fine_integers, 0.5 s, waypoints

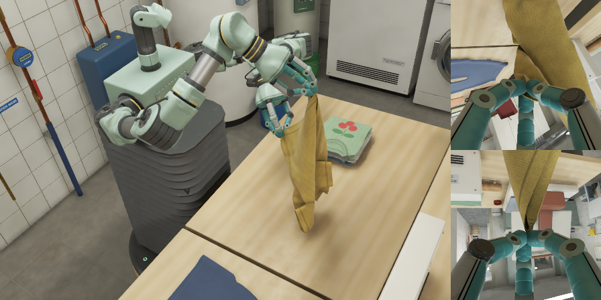R 624 -60 1283, 73 28 -62, 7 88 48, 0, tips 0 -6 147, 7 5 146, -7 1 147. L 508 5 1059, 60 -49 -63, 63 78 0, 1, tips 0 9 148, 6 -4 148, -8 -4 148. Base. Camera 1013 -897 1900, -47 59 -65, 83 56 -9
62442,-5999,128318,3319,22722,5385,0,0,-610,14725,650,485,14610,-713,105,14731,50818,545,105926,7613,21473,-3682,62,0,855,14776,645,-414,14829,-764,-421,14799,0,0,0

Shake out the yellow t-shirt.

62993,-4815,128026,6333,22319,7061,3466,0,2063,12879,-2269,-1301,12057,2529,-1470,11860,48089,1558,107473,6948,22064,-3308,3920,0,-2040,12811,-2769,1579,11675,2684,1563,11741,1,-10,1
